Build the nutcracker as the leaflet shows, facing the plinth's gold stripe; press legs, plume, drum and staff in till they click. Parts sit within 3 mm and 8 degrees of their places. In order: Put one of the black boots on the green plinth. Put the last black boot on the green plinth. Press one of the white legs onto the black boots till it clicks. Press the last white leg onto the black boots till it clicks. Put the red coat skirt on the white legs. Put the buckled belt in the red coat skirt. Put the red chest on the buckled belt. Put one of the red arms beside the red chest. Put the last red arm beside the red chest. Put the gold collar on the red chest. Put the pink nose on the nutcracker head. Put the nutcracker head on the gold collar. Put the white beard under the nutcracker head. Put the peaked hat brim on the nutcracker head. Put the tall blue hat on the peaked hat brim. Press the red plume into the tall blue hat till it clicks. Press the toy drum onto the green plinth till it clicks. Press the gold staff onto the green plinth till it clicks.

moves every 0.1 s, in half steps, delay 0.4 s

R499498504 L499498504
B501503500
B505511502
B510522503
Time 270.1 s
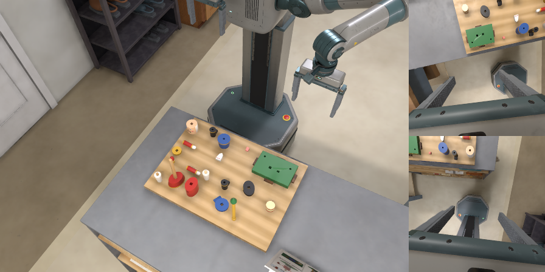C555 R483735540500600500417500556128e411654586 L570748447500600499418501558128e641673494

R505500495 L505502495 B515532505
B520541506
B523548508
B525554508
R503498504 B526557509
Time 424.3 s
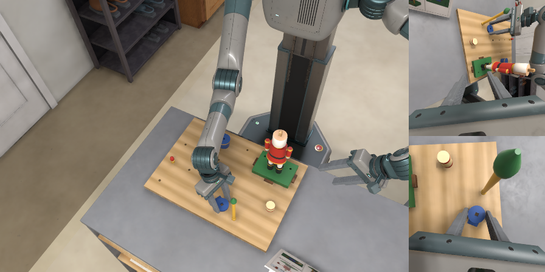C555 R491813388518597484432500426049e499749481 L577770392445577531434437540060e683703419

R500492502
R501482504
R503464508500504500500
R508442513500510500500
R520418523502520500500e501512508
R533398532504528501500e490512512
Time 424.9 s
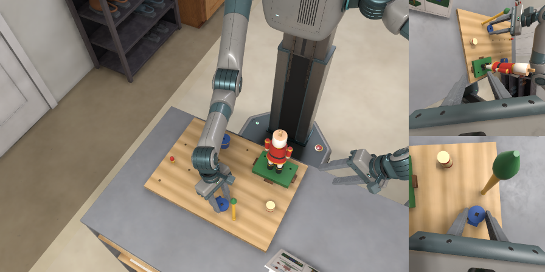C555 R491812388518597484432500426049e499749481 L576770392445577531434437540060e683703419

R545384542504538501500e476510514
R549378547504542501500e467498507
R549390547506540499500e466490501
R546404542506536499500e468480490 L499498504
R545408534504536499500e439462487
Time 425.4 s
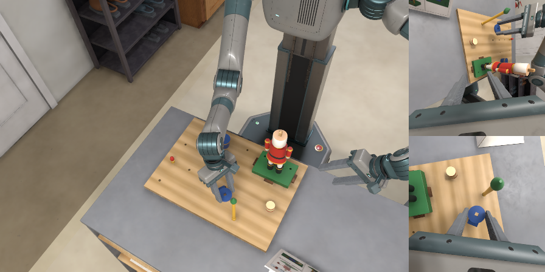C555 R495796391514597482423499437049e500753484 L577770393445577532434437540060e683703419

R549398531502538500500e404430480
R553392533502542500500e390402469
R559384534502546498500e405380459
R563382533501550496500e430368451
R567380533499550496500e456362448
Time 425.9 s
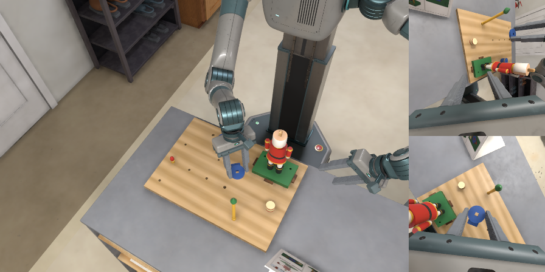C555 R507772400506598480407498464049e492751485 L577770393445577532434437540060e683703418

R574388534497550496500e478364449
R582412539498542498500e502386455
R591442545498534498500e517414463
R596482551498522498500e524436470
R594510549497514496500e519444477
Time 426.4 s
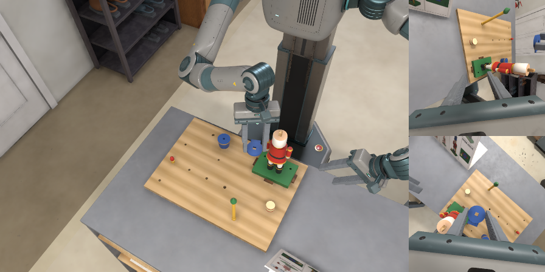C555 R521746406498598478400498501049e472726476 L576770393445577531434437540060e683703419

R574520540e510452484
R551516529500504498500e506462489
R525508519502502498500e503474493
hold
hold
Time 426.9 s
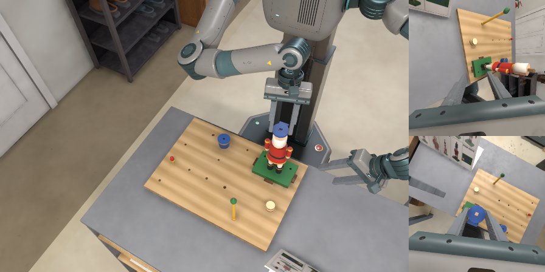C555 R542738415493597476402499522049e475706468 L577770393445577532434437540060e683703419

hold
R495502505e496494501
R489504508e484486504
R479510509502500498500e469480511
R471516512e464474513
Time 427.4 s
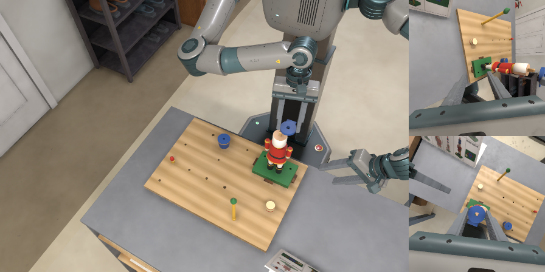C555 R546740418494597477403500523049e475701467 L576770393445577531434437540060e683703418

R475518510e468478513
R485518508502500498500e477484509
R495516505
R499514504
R501512504
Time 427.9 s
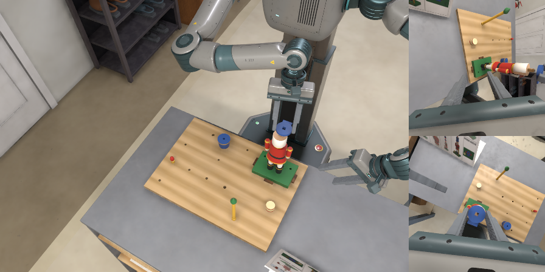C555 R542743419495597477403500523049e471697468 L576770393445577531434437540060e683703419

R499508504
R499504504
hold
hold
hold
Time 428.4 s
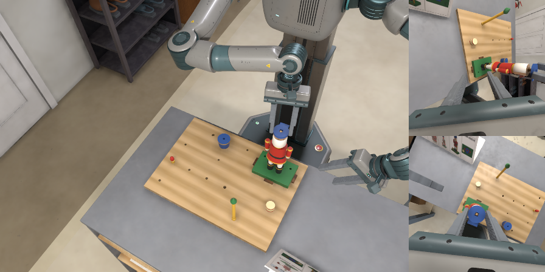C555 R541747420496597478403501523049e468696469 L577770393445577531434437540060e683703419

R500500502
R498502502
R498508502498498500500
R499512504
R499512504
R499508504
hold
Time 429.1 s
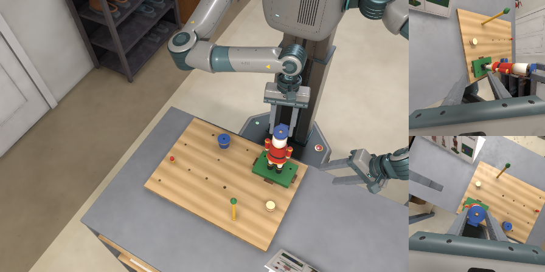C555 R541748420496597478403501523049e468697470 L576770393445577531434437540060e683703419

hold
hold
R499498504500500502523
hold
hold
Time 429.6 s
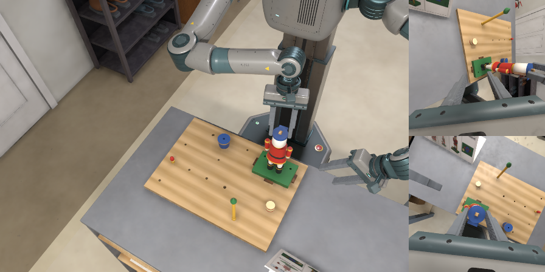C555 R541750420496597477403501522049e467698470 L576770393445577531434437540060e683703419

hold
hold
R501492504
R501486506
R498470514e488470502
R492456527500498498500e479442505
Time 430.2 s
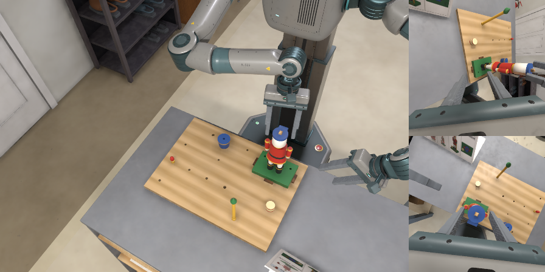C555 R541750420495597477403500522072e467698470 L576770393445577531434437540060e683703419

R477450548499496496500e458442518
R459456569501494496500e442470533
R441484581503492495500e424502549
R428518587504492497500
R421558582506492499500
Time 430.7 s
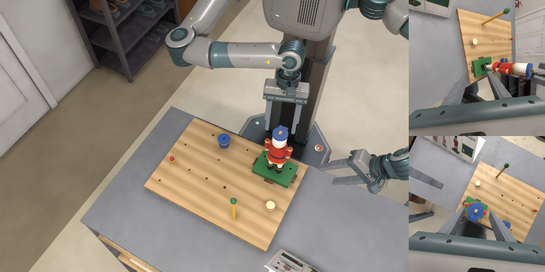C555 R540744422496597477402501522072e466693470 L576770393445577532434437540060e683703419

R422584574508492499500
R422602560512492500500
R423610552512492500500
R425616539514490502500
R426622533514490502500
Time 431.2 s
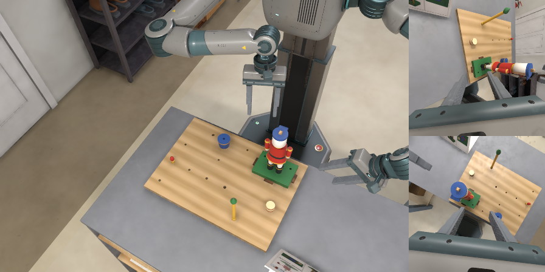C555 R526747440499598479401503516072e449693481 L576770393445577531434437540060e683702418

R429624528514490502500
R429622528514490500500
R433614528514490500500e482558555
R439602525512490500500
R455576521508492501500
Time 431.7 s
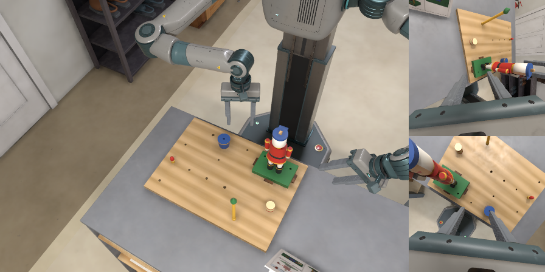C555 R509774449500599489400501508072e436708499 L576770393445577531434437540060e683702419

R470550514504494501500
R485524508
hold
R498500502500500500500
hold
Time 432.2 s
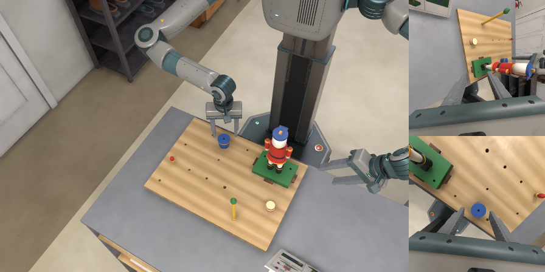C555 R495797455500600499400500501072e431720511 L576770393445577531434437540060e683703419

hold
R501510504
R503524504
R503540504
R503544504
R501538504
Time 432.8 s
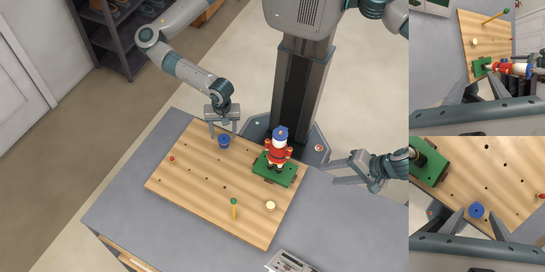C555 R494799455500600500400500500072e431721512 L576770393445577531434437540060e683703419

R498526502
R498512502
hold
hold
hold
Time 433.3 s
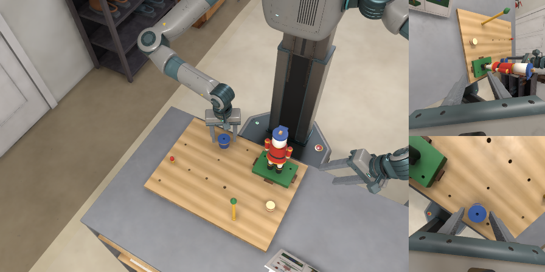C555 R495807455500600500400500500072e433726513 L576770393445577531434437540060e683703419

R498498502500502500460
R498498502500502500460
R498498502500500500460
R500500502500500500490
R500498502500500500490
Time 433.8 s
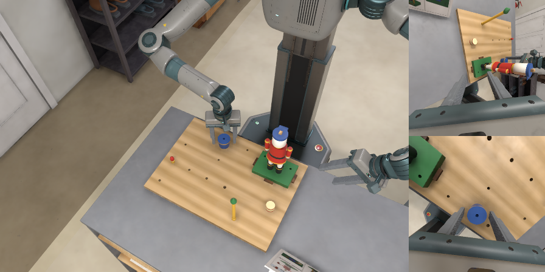C555 R494809455500600500400500500072e433727513 L576770393445577531434437540060e683703419

R500498502500500500490
hold
R500494502
R502484502
R508468501497498496500
R520450499497496494500
R542434496494492487500e494474489
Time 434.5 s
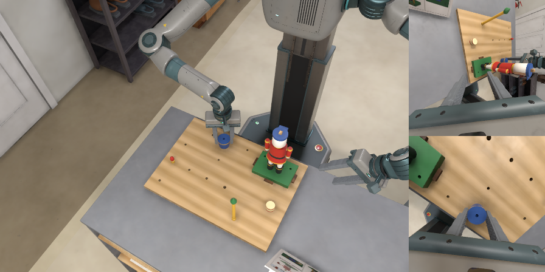C555 R494809455500600500400500500050e433727513 L576770393445577531434437540060e683703419

R570422492491488481500e499474482
R595416488488484475500e503480479
R611410486486482472500
R617410487486484474500
R619410485487486478500
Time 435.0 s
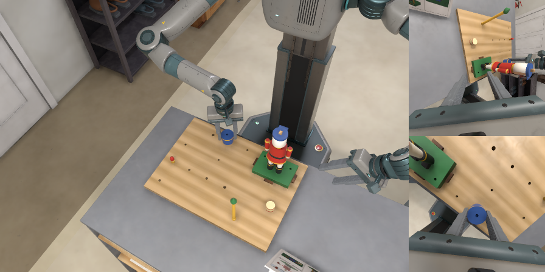C555 R500799454505600498400505497050e432724512 L576770393445577531434437540060e683703419

R618410481489490483500
R618412475492492489500
R618412475495494491500
R618412477497496492500e572464411
R614414477497496492500e576458414
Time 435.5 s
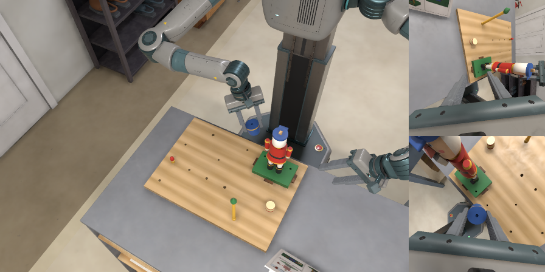C555 R525779451525596489404523483050e435720505 L576770393445577531434437540060e683703419

R611416474495496491500
R599418459490492485500
R584418439485488480500
R564420414478484473500
R551422394473482466500
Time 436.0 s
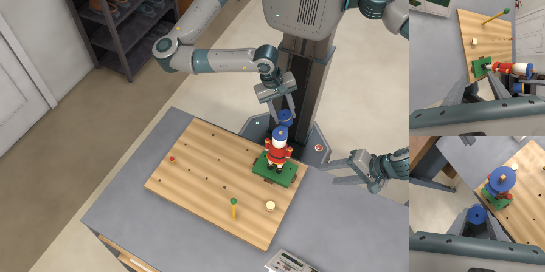C555 R552759444531594487406528479050e451713485 L577770393445577531434437540060e683703419

R538428385469482464500
R531434392469484466500
R520450418474488475500
R513468448481492483500
R504484475
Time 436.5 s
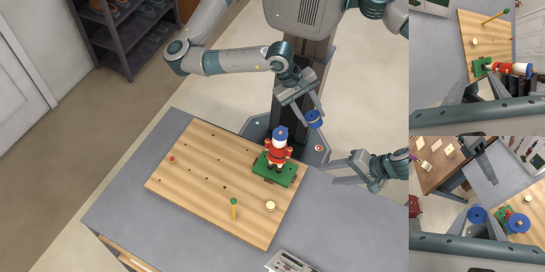C555 R570741426550584479416541464050e462709475 L576770393445577531434437540060e683703418

R501492492
hold
hold
R493500505503500504500
R483504507504500512500
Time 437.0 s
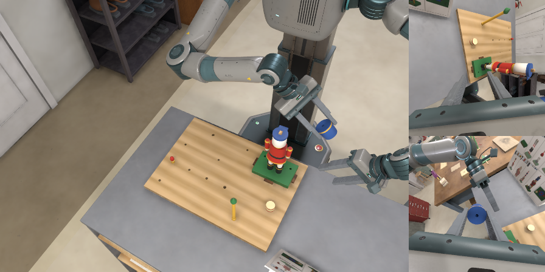C555 R574733411564572472427547451050e464713475 L577770393445577531434437540060e683703419

R465508509510500525500
R449510513513498536500
R436510515519498546500
R426508519521498549500
R422506517522498553500
R420506518522498553500
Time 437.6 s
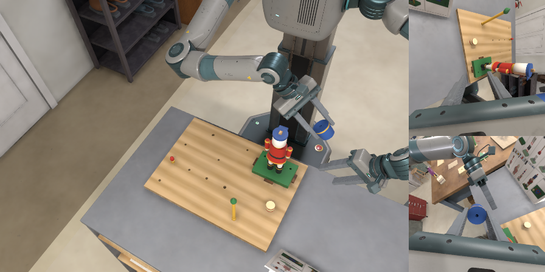C555 R571733412559576474424543452050e464710474 L576770393445577531434437540060e683703419

R424506519522498551500
R432506518519498546500
R448502516513498534500
R465500511509498523500
R481500507
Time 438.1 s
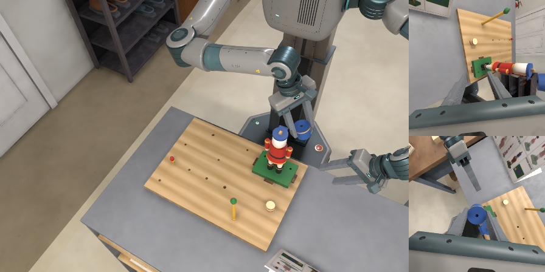C555 R555736414526596489412518455050e468691469 L576770393445577531434437540060e683703419

R492498503503500506500
R496498503500500502500
hold
hold
hold
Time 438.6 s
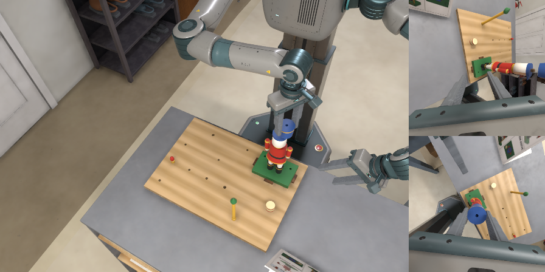C555 R544738417502600499411501455050e473683466 L576770393445577531434437540060e683703419

hold
R499500504
hold
hold
R501498504
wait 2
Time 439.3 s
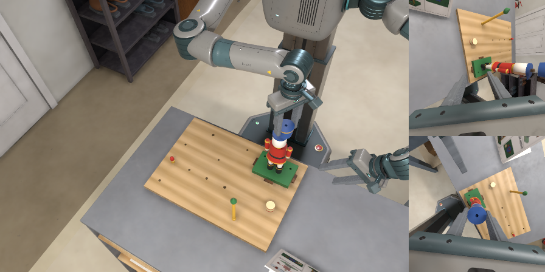C555 R543738417501600500411500455050e474682466 L576770393445577531434437540060e683703419

R495498511
R492500517e489496506
R490506526
R488510528
R491514523
R494516513
R499518506
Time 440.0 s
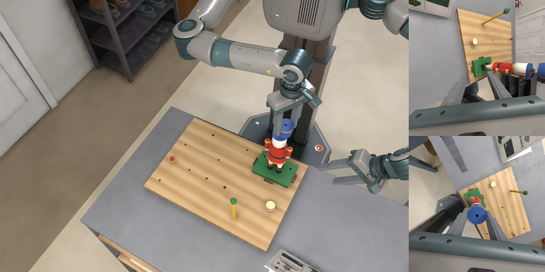C555 R543738418501600499411500455050e472682466 L577770393445577531434437540060e683703419

R501518504
R501514504
R499510504
hold
hold
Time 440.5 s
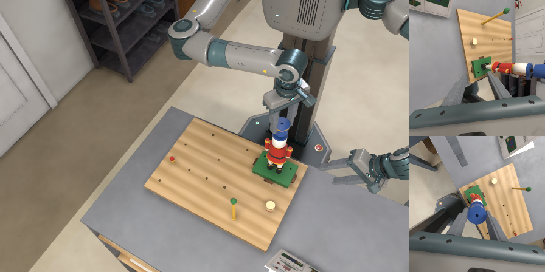C555 R541742421501600500411500455050e469684468 L576770393445577531434437540060e683703419

hold
R501500504500498500517
hold
hold
hold
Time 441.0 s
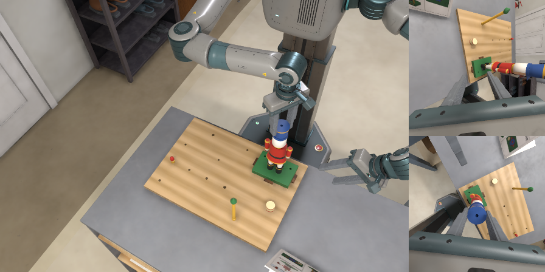C555 R541744421501600500411500455050e469686468 L576770393445577531434437540060e683703419

R499496504
R499492504
R499484504
R497470505500502500500
R494456511
R482446529500504500500
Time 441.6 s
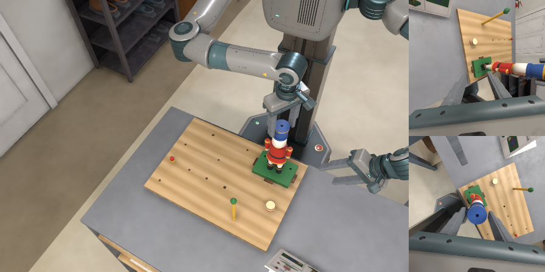C555 R541744422501600500411500454067e469686468 L576770393445577531434437540060e683703419

R469448549500508498500
R443468565500516498500
R421492568502524498500
R403526553502530498500
R391552532502536498500
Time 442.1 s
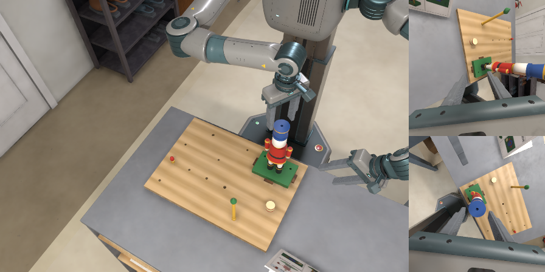C555 R540736424501600500410500456067e468682468 L577770393445577532434437540060e683703419

R387572514502540500500
R384578509502542500500
R382580507502542500500e435542568
R380582507500542500500e441542569
R378584506500542502500
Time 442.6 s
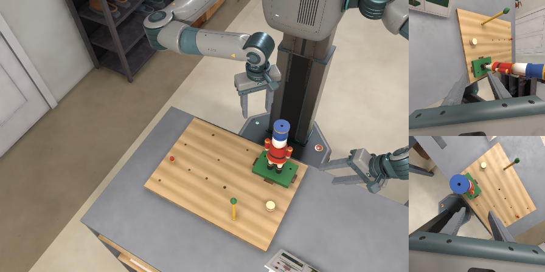C555 R520739435502600499403502477067e450685480 L576770393445577531434437540060e683703419

R378588506500542502500
R376588506500542500500
R378586506500542500500
R380584505500542502500
R382584505500544502500
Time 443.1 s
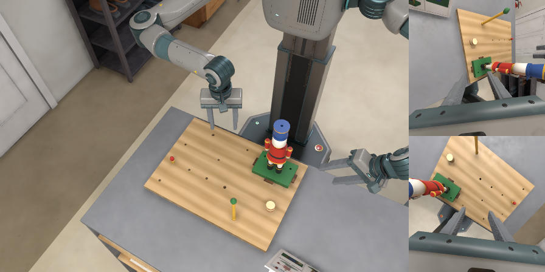C555 R492759435502600500401502510067e434695497 L576770393445577531434437540060e683702419

R386590506500544502500
R390594508498546502500e489538536
R398592507498544502500
R408584505499540504500
R432564506500530502500
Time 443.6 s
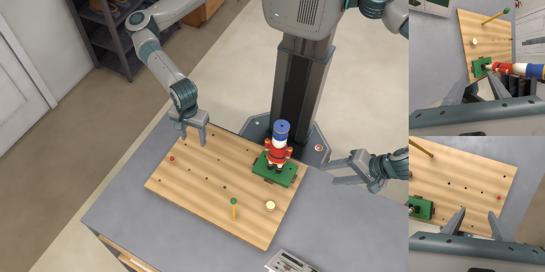C555 R465779435502600500410502543067e426706511 L576770393445577531434437540060e683702419

R456542504498520502500
R480520503498510502500
hold
hold
R500498502
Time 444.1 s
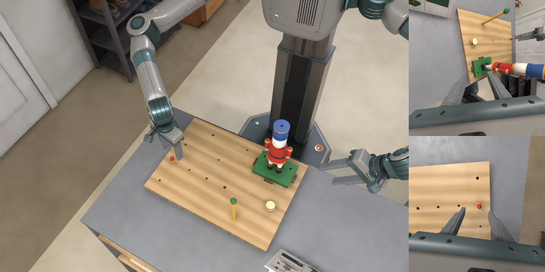C555 R444798436501600501427501569067e425714518 L576770393445577531434437540060e683703419

hold
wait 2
R500496502
R502496500
hold
R500498502
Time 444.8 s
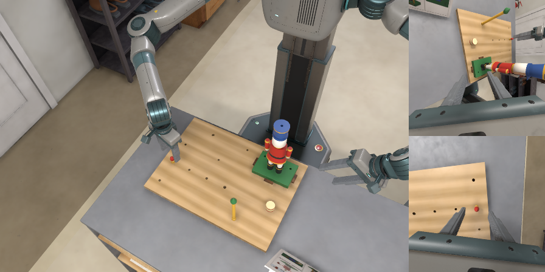C555 R442800436500600500429500571067e425715519 L576770393445577531434437540060e683703419

hold
hold
R501498504500500500470
hold
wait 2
R498504502
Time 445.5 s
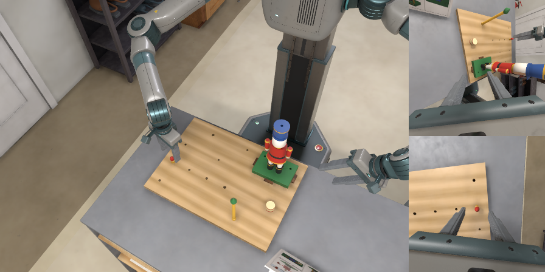C555 R442800436500600500429500571067e425715519 L576770393445577531434437540060e683703419

R498514502
R498526502
R499536504
R497540505
R498536502
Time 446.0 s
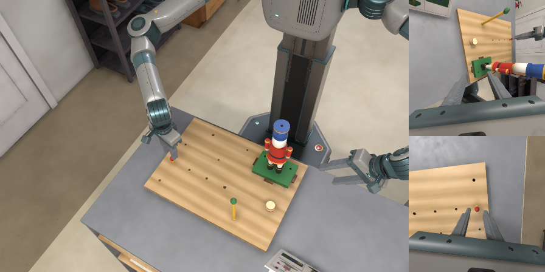C555 R442800436500600500429500571037e425715518 L576770393445577531434437540060e683703419

R498528502
R500520502
R500512502
hold
hold
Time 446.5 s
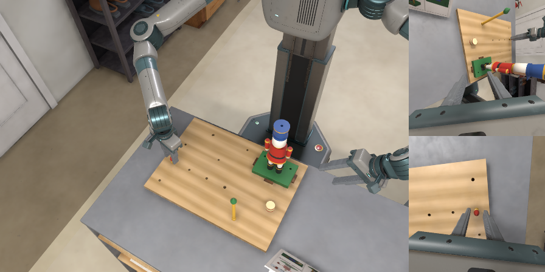C555 R442809436500600500429500571037e427719518 L576770393445577531434437540060e683703419

hold
R500498502498500498463
hold
hold
R499498504500500500500
hold
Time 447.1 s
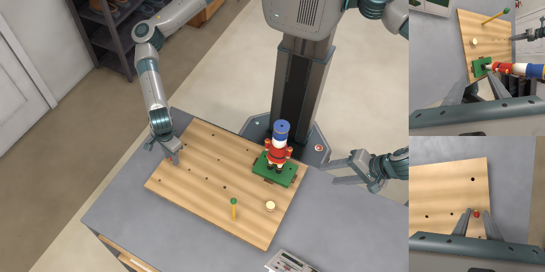C555 R442811436500600500429500571037e428721518 L576770393445577531434437540060e683703419

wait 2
R500494502
R500486502
R501472504e495482495
R501458506
R509442509
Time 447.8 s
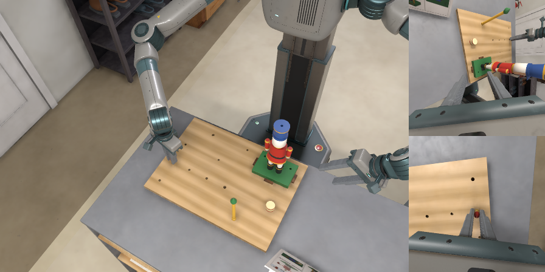C555 R442811436501600500429501571016e427721518 L576770393445577531434437540060e683703419

R522432515
R547420519500500500500
R570416524
R585412518500500502500
R594410507e505464467
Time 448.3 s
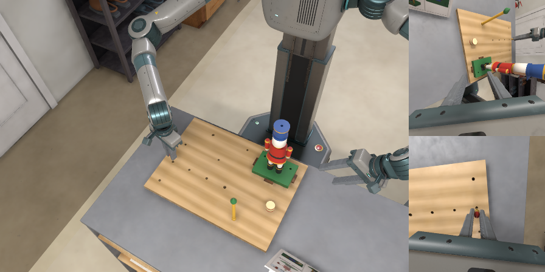C555 R443803436501600499429501571016e425717519 L576770393445577531434437540060e683703419

R598408492
R601406483
R604406479
R604408479
R604408479
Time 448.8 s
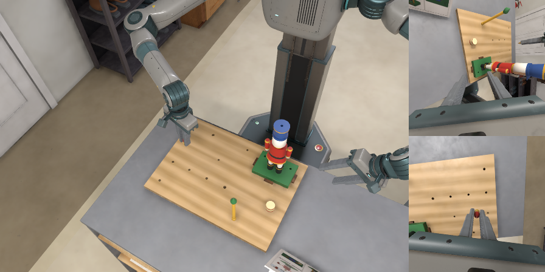C555 R460783439499600498429500571016e423710519 L576770393445577531434437540060e683703419

R602408479e549456420
R602408481e551450422
R603412483500500500500
R603412483
R602410481e562420428 Le495500497
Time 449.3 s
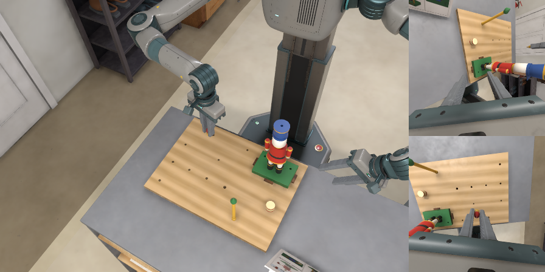C555 R484762434499600499429500571016e430702504 L576770393445577531434437540060e683703419

R602408481e569408433
R604408481500500500500
R606422481
R608442478e587434443
R605470475502500498500e589446447
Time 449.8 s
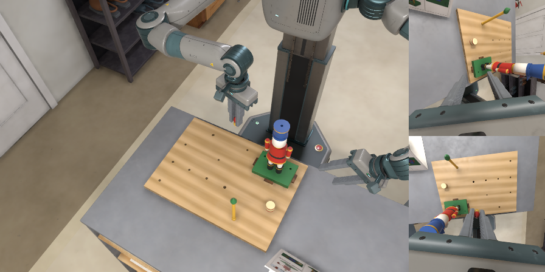C555 R507742429498600499429500571016e443689487 L576770393445577532434437540060e683703419

R599492472
R577506477
R550508485
R523504495
hold
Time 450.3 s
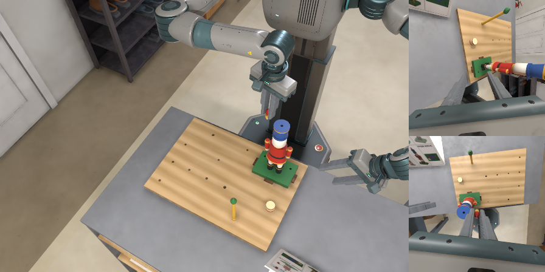C555 R532728423499600501429499571016e461671473 L577770393445577531434437540060e683702418

hold
hold
hold
R500502502500500502500
R499508504498500502500
